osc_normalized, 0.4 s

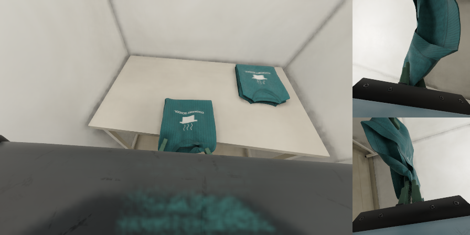R 308 -128 826, 91 41 -5, 6 0 100, 5. L 353 73 803, 90 -31 29, 30 -1 -95, 9. Base. Camera 142 5 1373, 53 4 -85, 7 -100 0

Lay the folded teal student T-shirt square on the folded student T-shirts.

[-0.006, 0.000, 0.038, 0.000, 0.004, 0.001, 0.38, 0.000, 0.000, 0.000, 0.000, 0.000, 0.000, 0.92, 0.000, 0.000, 0.000]
